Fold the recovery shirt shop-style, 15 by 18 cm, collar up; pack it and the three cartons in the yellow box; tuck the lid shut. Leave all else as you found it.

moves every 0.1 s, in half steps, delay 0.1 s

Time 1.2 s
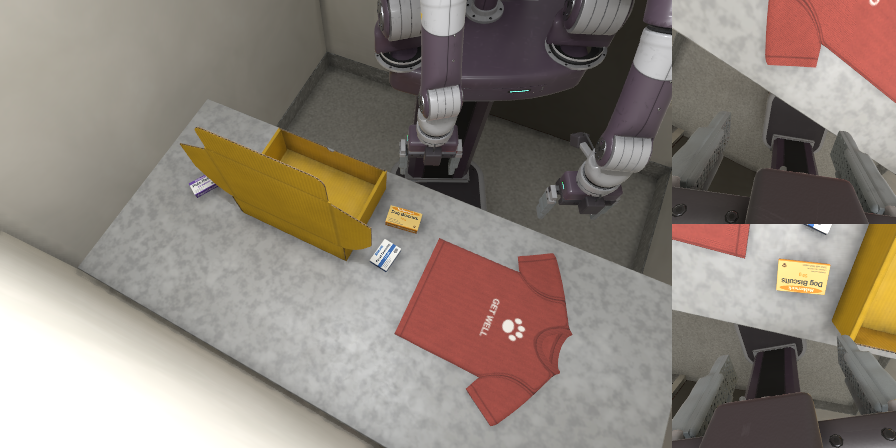C565 R539711377500600500400500509094e533593412 L608713347500600500400500509094e614601392

R500500500 L500500500 B540557441
B539555442
B538554444
B536552446
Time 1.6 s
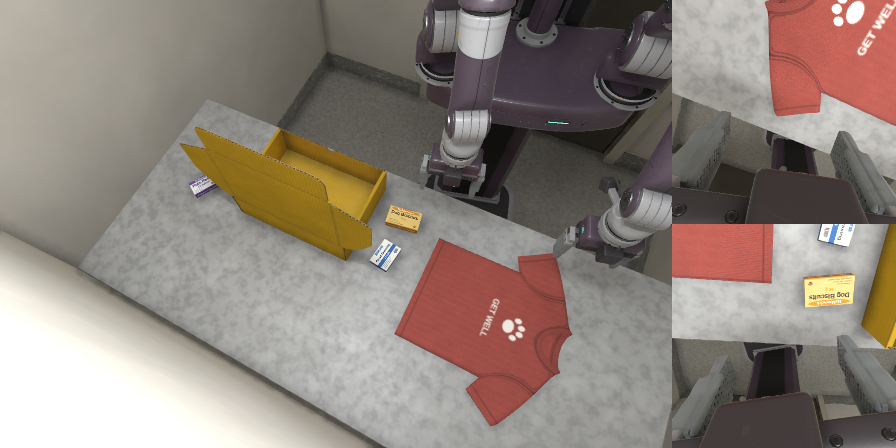C565 R549711365500600500404500526094e548593401 L611714322500600500404500526094e625601366

B533548450
B530544454
B527539460
B523533466
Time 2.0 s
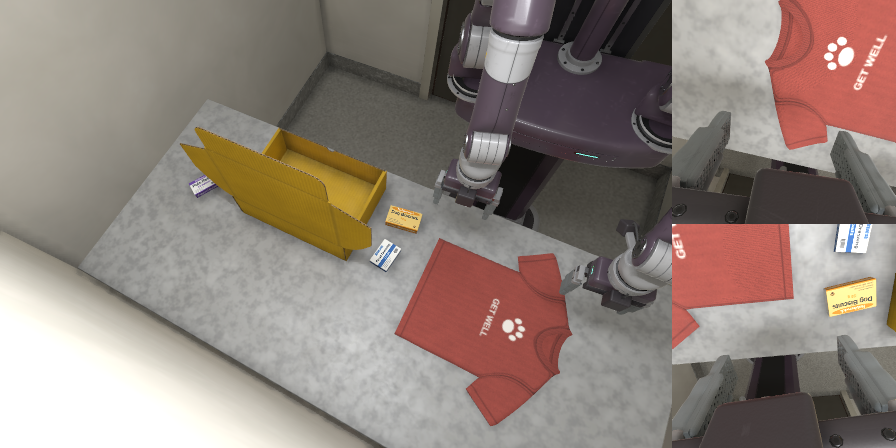C565 R554711354500600500409500540094e560593389 L610714303500600500409500541094e630601343

B518527472
B513520479
B508513487
hold
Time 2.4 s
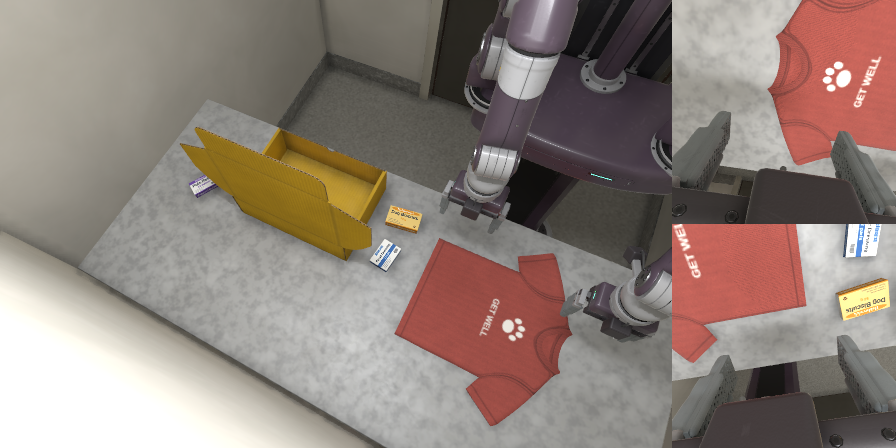C565 R557711348500600500412500547094e566593382 L608714292500600500412500548094e631601329

hold
hold
hold
hold
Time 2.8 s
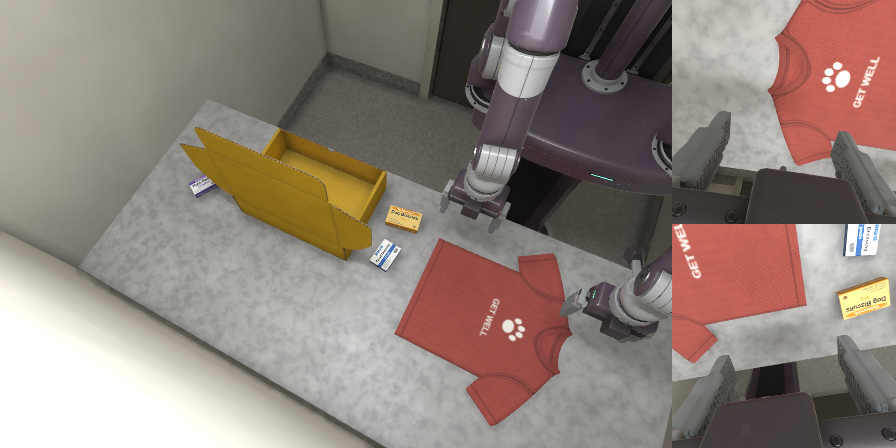C565 R556711348500600500412500548094e566593381 L607713293500600500412500548094e632601328

hold
hold
hold
hold
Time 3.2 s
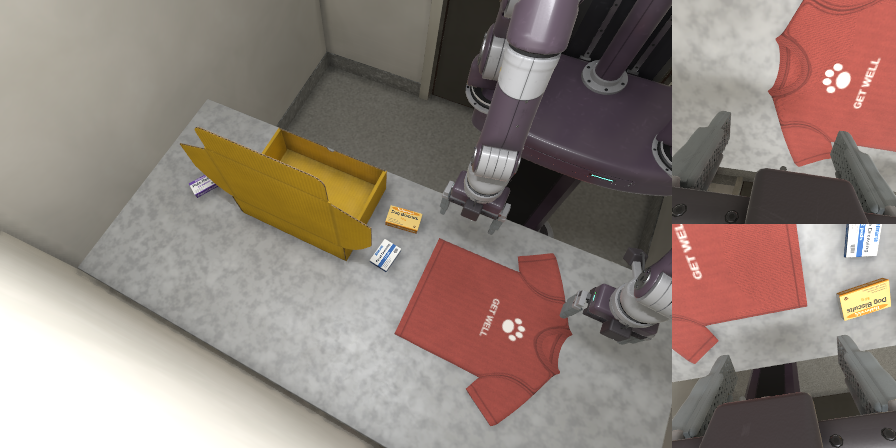C565 R557711348500600500412500548094e566593381 L608713292500600500412500548094e632601328

hold
R500500500500502500500 L500500500500502500500
R498502496500504500500 L500502500500504500497
R494506494500508500500 L498506498500508500500
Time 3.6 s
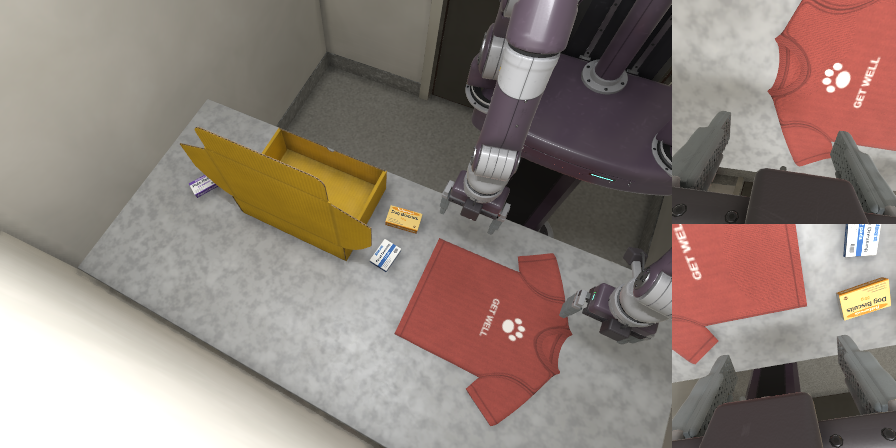C565 R556711348500600500413500549094e566593380 L607714292500600500413500549093e632601328

R491510491500514500494 L496510494500514500497
R489514485500520500500 L495514492500520500500
R487518481500522500492 L495518490500522500496
R484524475498526500500 L493522488500526500500
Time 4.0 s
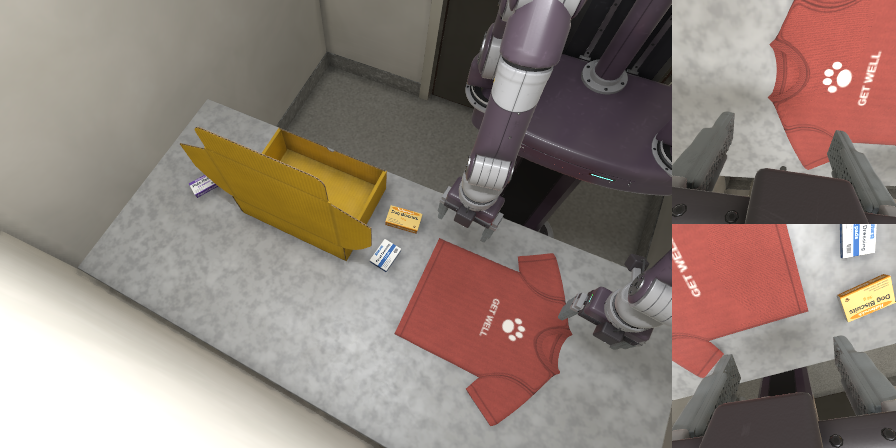C565 R554714345500600501419500559084e564595377 L606717290500600501419500559084e630603326

R482528473498532500495 L491524487498532500495
R478528474500534502500 L491524487498534502500
R476528472500536502495 L491524487500536502496
R478528472498536500500 L491526485500536500500
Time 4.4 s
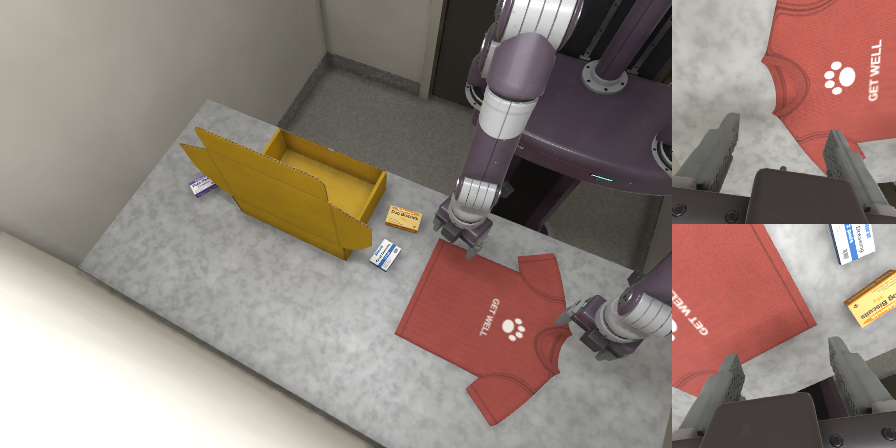C565 R549721338500600501436499577074e561601369 L604722287500600500436500577075e628608322

R480530469498536500496 L491526485498536500495
R478530470498536500500 L491526487498536500500
R478530472498536502495 L491528487500534500496
R478528472500534502500 L491528487500534500500
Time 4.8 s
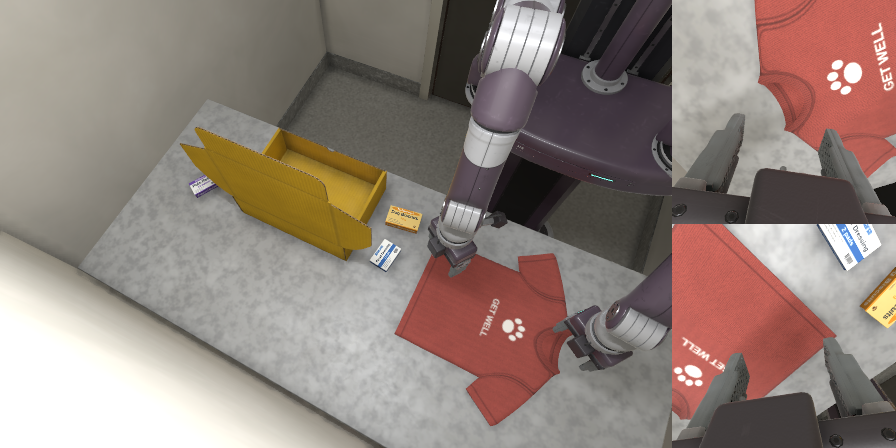C565 R544728331500600500460500592065e556608362 L602729283500600500460500592066e625614318

R478528470500534500496 L491528487498536500495
R478528472498536500500 L491526487498536502500
R478530472498536500495 L491526487500536502495
R480530469498536502500 L489528485500536500500
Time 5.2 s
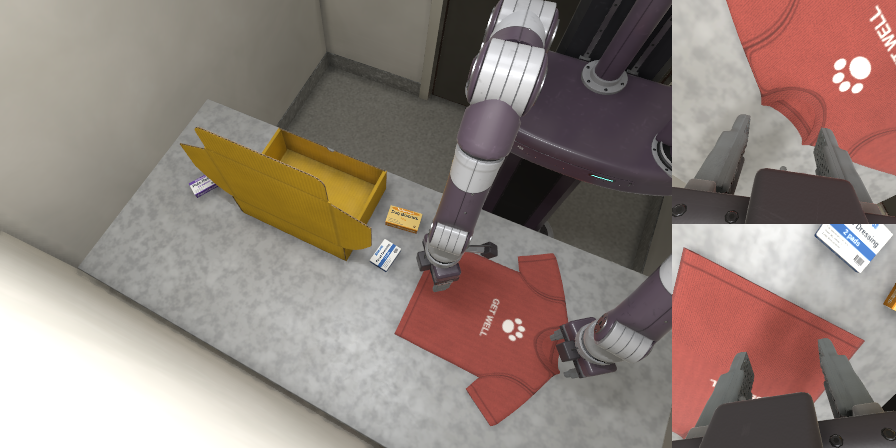C565 R539735325500600501486499599056e553615356 L600735280500600500486500599056e622620314

R478530470498536502495 L489528483498534500496
R478530470498536500500 L491526485498534500500
R478530468498534500496 L491524485500536500496
R478528470498534500500 L491524487500534500500
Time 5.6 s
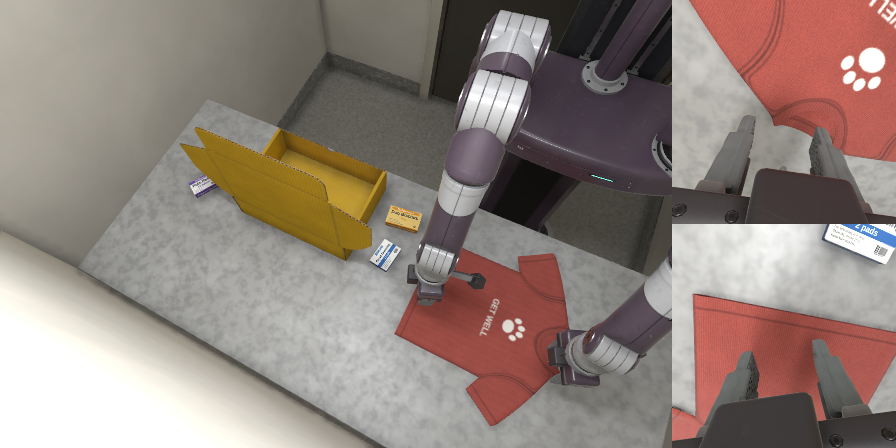C565 R534742317500600500514500599047e549624351 L597742276501600500514499599048e620627310

R478524472500532500497 L493526488498532502496
R480520475500528502500 L493522490498530502500
R485518481498524502500 L493516490500524500500
R489514487498520500500 L495512492500518500500
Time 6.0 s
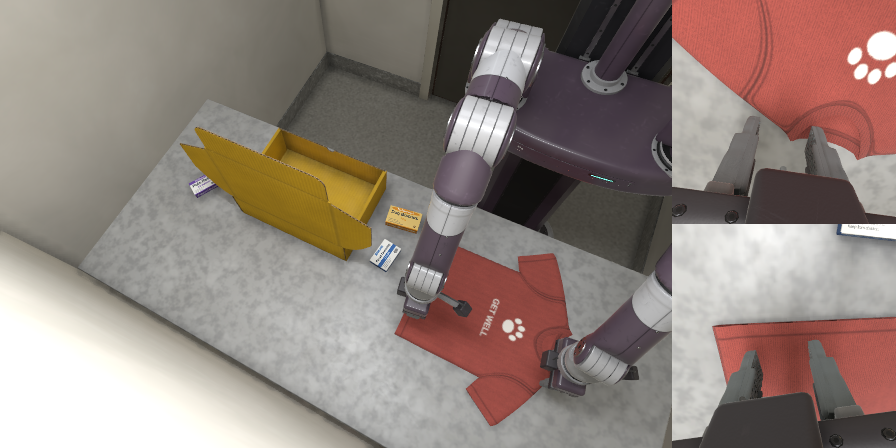C565 R529748311500600501536499593044e546632348 L595747273500600500537499593044e619633308

R489510489498516500500 L498512496498516500500
R493506492498510502500 L498508498498510500500
R498504496500506502503 L498504500500506500503
R500500498
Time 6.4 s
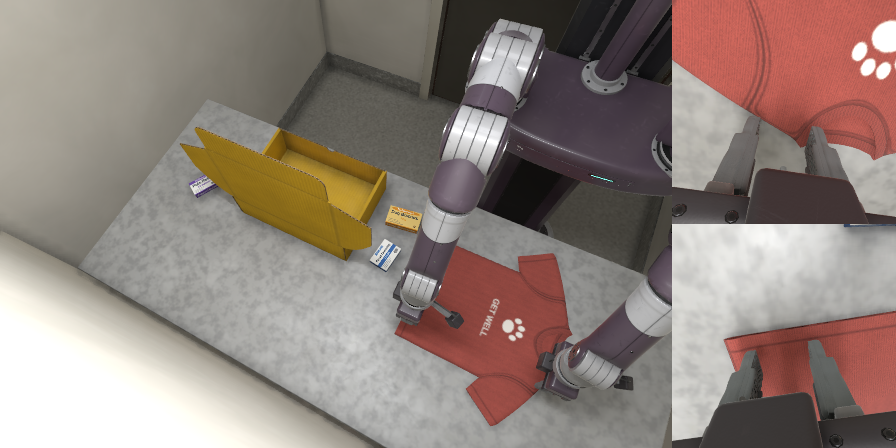C565 R527750309500600500546500589047e545636346 L594750272501600500546500589044e618636307

R500498500498500500495 L500498500500500502495
hold
hold
hold
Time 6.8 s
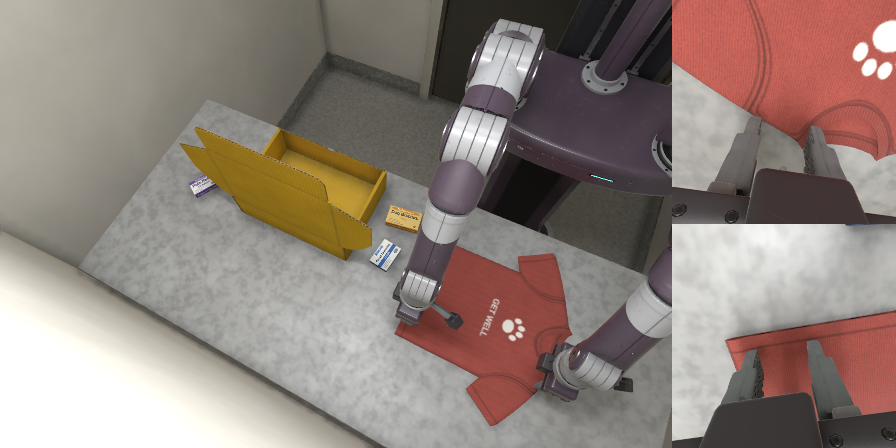C565 R527750308500600500547500588042e545637346 L594750272500600501547500588042e618637307

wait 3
R502496502 L502496504
hold
R502496502
hold
hold
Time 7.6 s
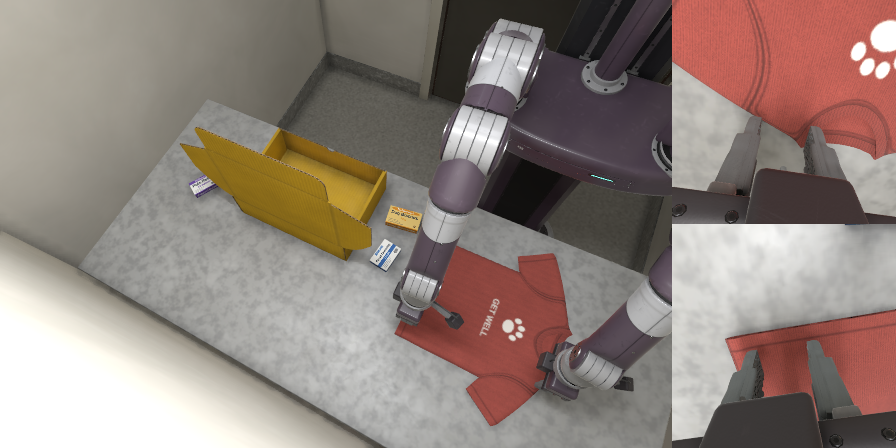C565 R527750308500600500547500588042e545636346 L594750272500600501547500588042e618636307

R502502502 L500502502
R502506502 L500506504
R500512500 L500512502
R500516500 L500516502
R500520502 L500518502
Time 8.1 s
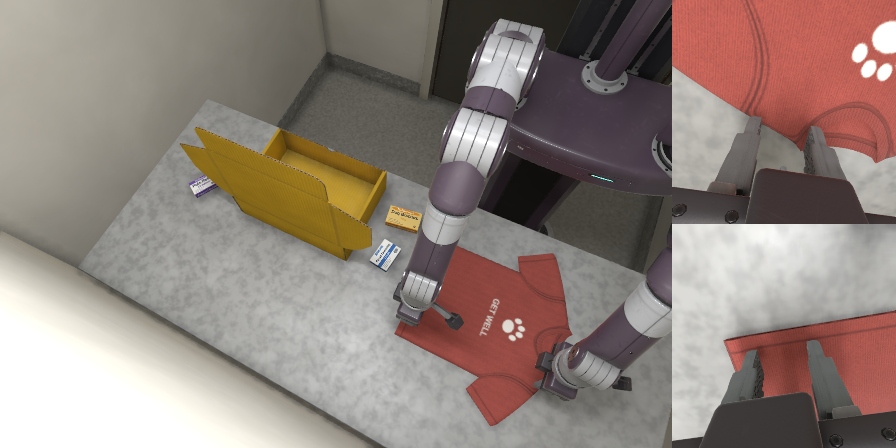C565 R527752308500600500547500588042e545638346 L594751272500600501547500588042e618638306

R500520502 L500520502
R500518502 L500518502
R502518502 L500518504
R502512500500500500500 L500514502
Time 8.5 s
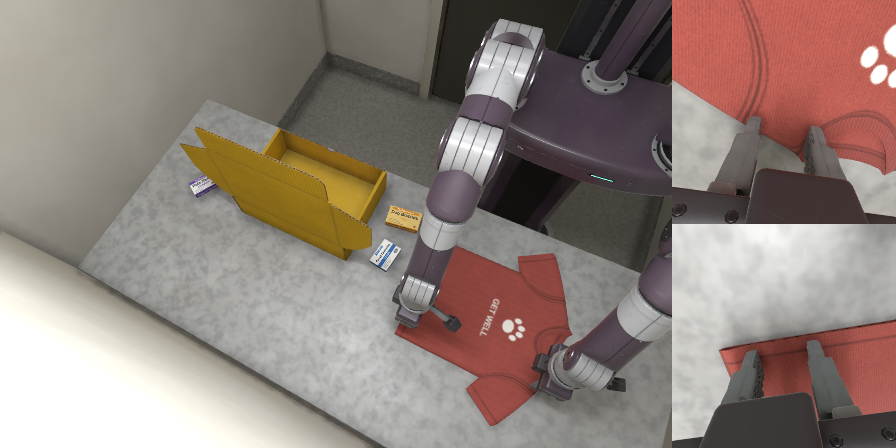C565 R527756308500600500547500588042e544642345 L594756272500600501547500588042e617641306

R500508500 L500508502
hold
hold
hold
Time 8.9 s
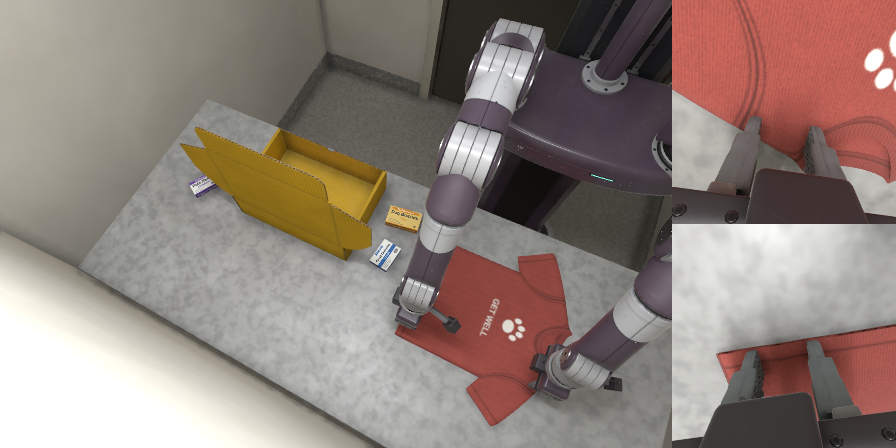C565 R527758308500600500547500588042e544643344 L594758273500600500547500588042e616643305

R500502502500500500493 L500500500500500500494
hold
hold
L502500502
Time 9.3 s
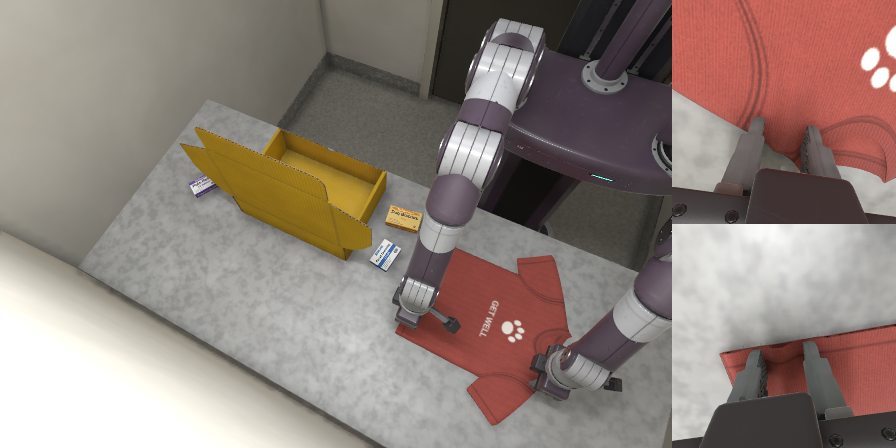C565 R527758308500600500547500588036e544643344 L594758272500600501547500588036e616643305

R502502502500500500495 L502500502498500500495
hold
hold
hold
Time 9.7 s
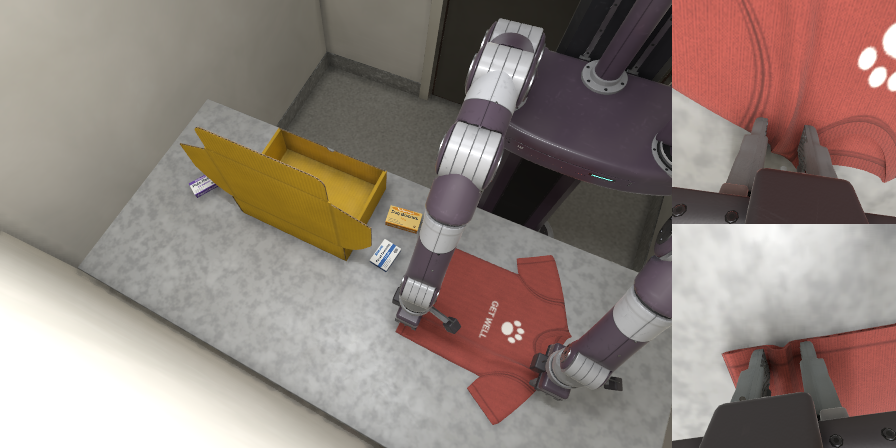C565 R527758308500600500547500588031e544643344 L594758273500600500547500588031e616643305

R500502502500500500495 L500500500500500500495
hold
hold
hold
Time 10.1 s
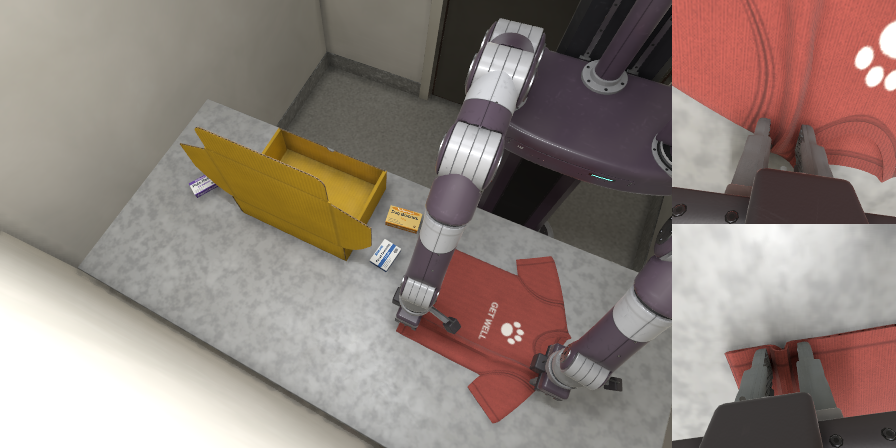C565 R527758308500600500547500588026e544644344 L594758272500600500547500588026e616643305

R500502502500500500494 L500500502500500500494
hold
hold
hold
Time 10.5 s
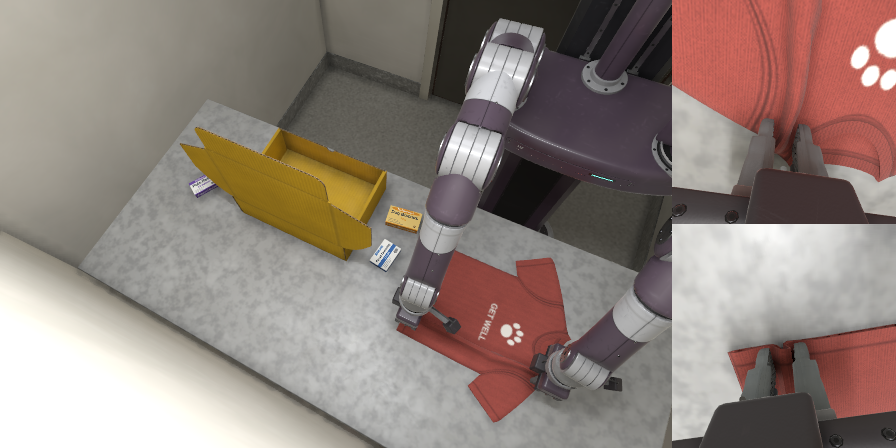C565 R527758308500600500547500588020e544644344 L594758272500600500547500588020e616643305

R502502502500500500495 L502500502500500500495
hold
hold
hold
R500502504500500500495 L500500500500500500495
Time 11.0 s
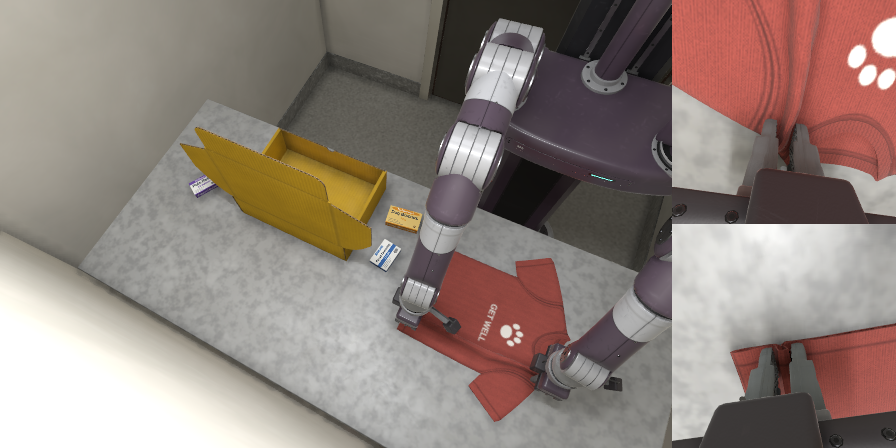C565 R527758308500600500547500588015e544643344 L594758273500600500547500588015e616643305

hold
hold
hold
R502502502500500498497 L500500502500500500497
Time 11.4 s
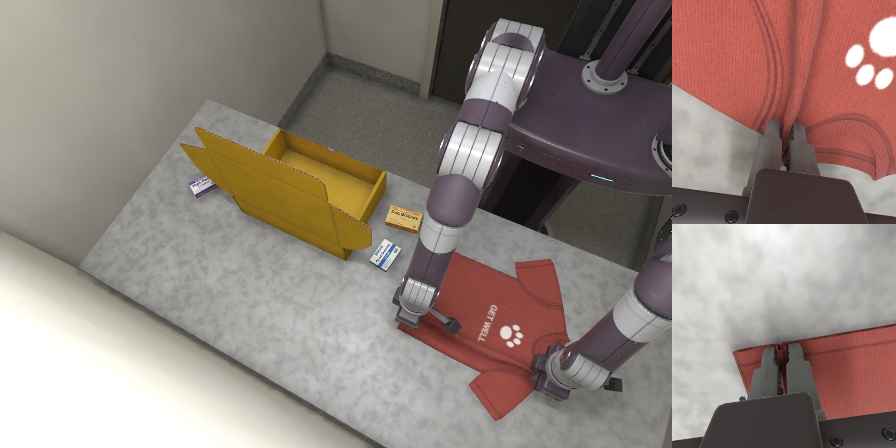C565 R527758308499600500547500588011e544643344 L594758272500600500547500588010e616643305

R502502502500500498497
R500502504500500500500
hold
L502500502500500500495
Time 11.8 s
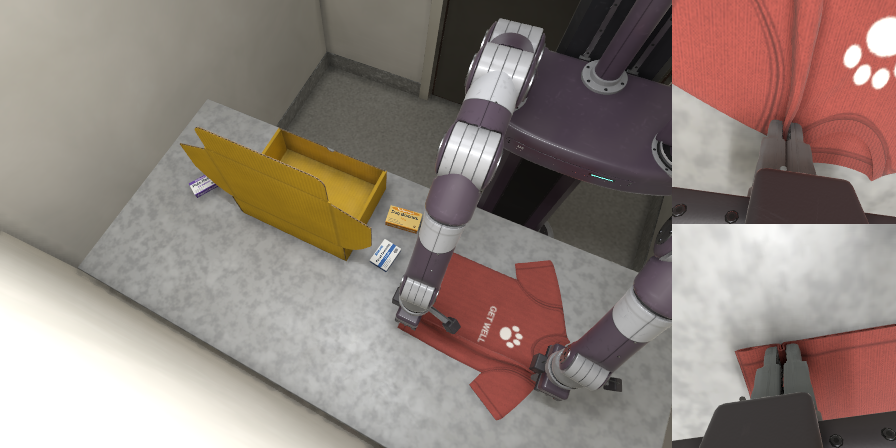C565 R527758308500600500547500588007e544643344 L594758272500600500547500588005e616643305

hold
hold
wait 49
R500496502 L502494502
R500490502 L502488500
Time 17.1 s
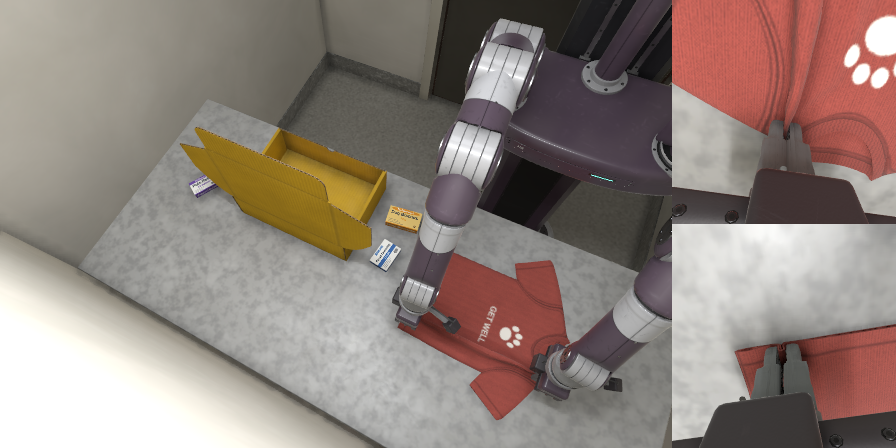C565 R527758308500600500547500588007e544643344 L594758272500600500547500588004e616643305

R500476500500500500495 L502474498
R502462498 L502460498498500500500
R504452496498500502500 L502452496496500500500
R504446494494500502500 L502448494494500502500
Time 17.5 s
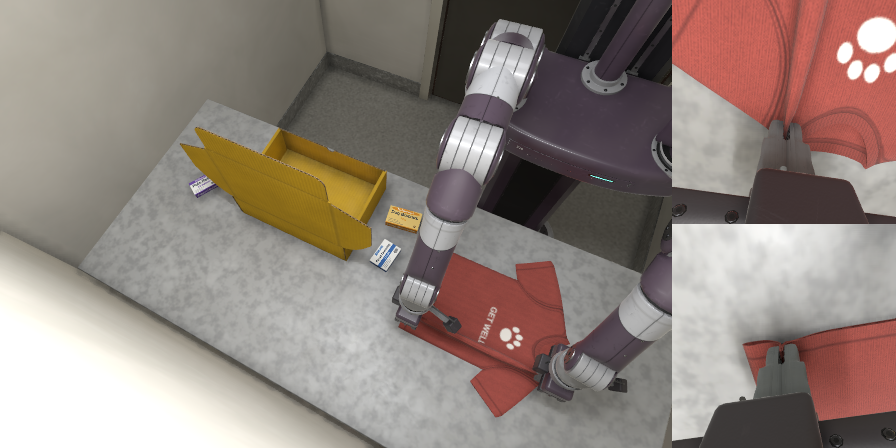C565 R527753307500600500547500588004e545640345 L594753272500600500547500588004e617639306

R501444492492500503500 L501446492494500504500
R499444492492500505500 L501446492492500505500
R501446492492500505500 L501448490492500505500
R505446492492500505500 L501448488492500503500
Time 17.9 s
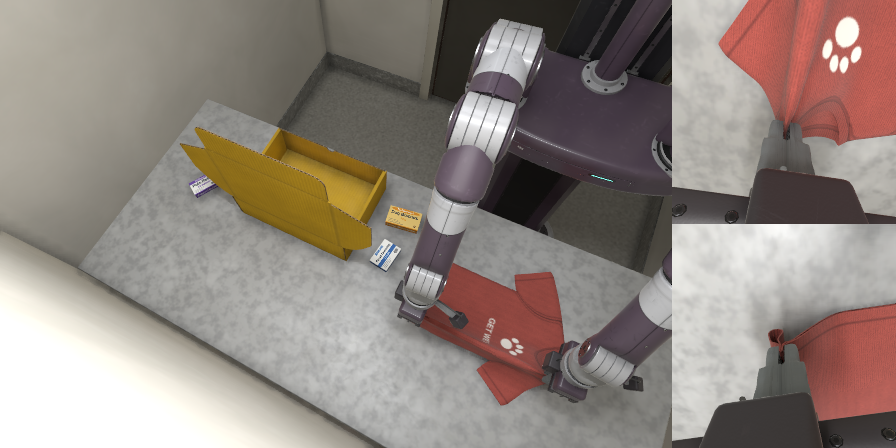C565 R527741305497600495547506588004e547630348 L594742270497600495547506588004e620629309

R505446490492500505500 L503448488492500503500
R503448488492500505500 L503448488490500505500
R503454488492500505500 L503454490492500505500
R503460488494500502500 L503460490494500502500
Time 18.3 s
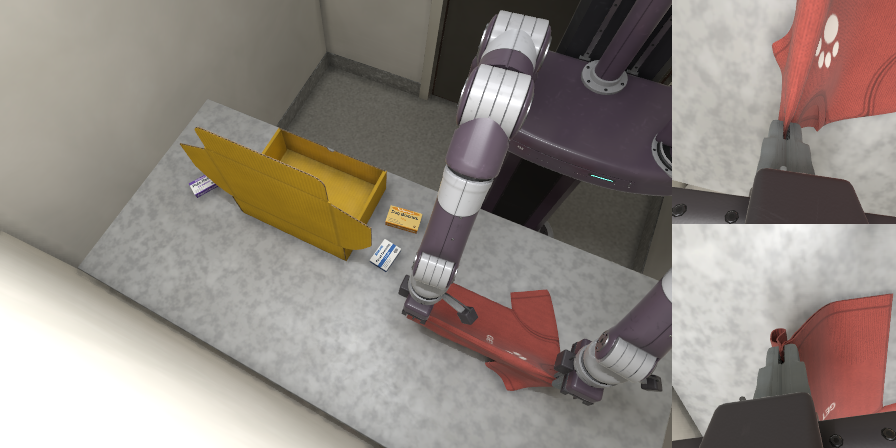C565 R528730303494599489546513588004e550621352 L594730267494599488546513588004e623621312

R501472492496500502500 L503470492496500502500
R502482494496500502500 L502480494496500502500
R502490498
L502496502
